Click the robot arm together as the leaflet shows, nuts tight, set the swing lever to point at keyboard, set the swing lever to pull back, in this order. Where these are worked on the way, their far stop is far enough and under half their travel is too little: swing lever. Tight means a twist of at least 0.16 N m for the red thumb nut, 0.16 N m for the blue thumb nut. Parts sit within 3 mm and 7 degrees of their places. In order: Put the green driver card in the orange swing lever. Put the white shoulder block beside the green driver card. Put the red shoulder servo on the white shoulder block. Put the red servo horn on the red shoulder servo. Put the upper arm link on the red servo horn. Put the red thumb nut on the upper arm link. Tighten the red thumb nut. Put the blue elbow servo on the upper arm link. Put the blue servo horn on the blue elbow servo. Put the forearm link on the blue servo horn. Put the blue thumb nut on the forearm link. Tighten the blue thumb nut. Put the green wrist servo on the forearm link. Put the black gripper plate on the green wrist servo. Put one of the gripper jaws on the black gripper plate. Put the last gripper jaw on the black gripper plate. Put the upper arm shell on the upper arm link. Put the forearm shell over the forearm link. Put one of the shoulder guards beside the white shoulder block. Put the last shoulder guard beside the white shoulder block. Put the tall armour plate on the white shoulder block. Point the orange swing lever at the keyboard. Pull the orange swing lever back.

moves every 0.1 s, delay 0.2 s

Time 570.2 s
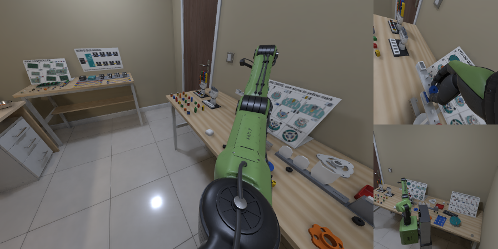C535 R589565419498600492558507581018t514529624i524562625m506561625r490543556e555551343 E440535

R500500499506529498500i499493498
R500500499508529499500m499495498
R499500498509529500500t504515496
R500500498511528501500
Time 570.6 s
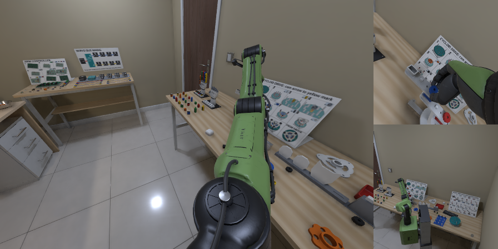C535 R589565419500600499586501550017t514530624i524562625m506562625r490543556e554552343 E440535

R500500498511526501500
R500500498507517501500
Rt504512497i499495499m500496499
Rt501504499i500498499m500499499
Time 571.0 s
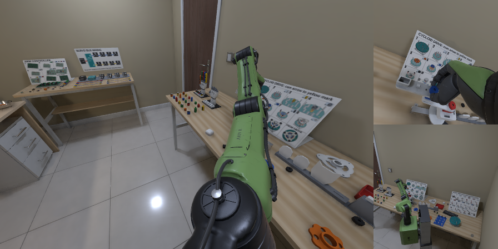C535 R589565419501599513599497514017t514530624i524562625m505562625r490543556e554552343 E440535

Rt500499500i500501500m500501500
Rt500498500i500502500m500502500
Rt500497500i500503500m500503500
Rt500496500i500504500m500505500
Rt501494500i500506500m500506500r500498504
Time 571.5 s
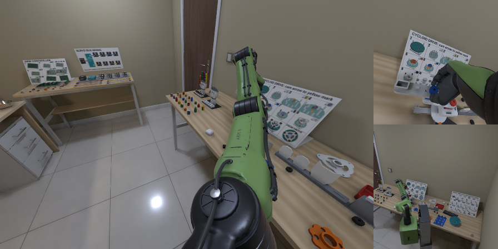C535 R589565419501599514599497512021t513528624i524564626m505563625r490543556e554552343 E440535

Rt501497500m501505501r500499505
Rr500499505
Rt501500500r500499506
R499499500499497500500m500501500
